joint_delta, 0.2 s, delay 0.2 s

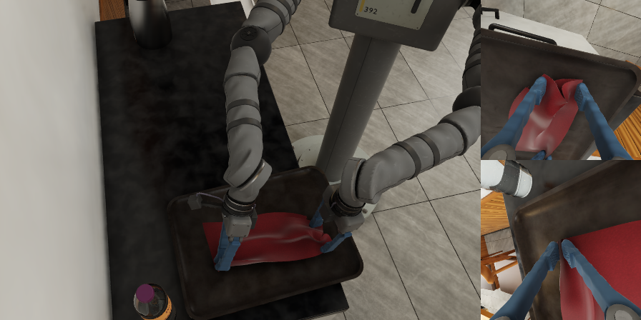R joints 82 13 -84 37 -134 70 72, 844 -205 931, 51 -5 -86, -77 -46 -43, 5. L joints 81 3 -77 46 -135 100 139, 696 -4 926, 10 -13 -99, 79 62 0, 51. Camera 1115 -63 1865, -50 -18 -85, -34 94 0

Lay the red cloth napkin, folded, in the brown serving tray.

R508455511414518490456509 L535361450235510549368499
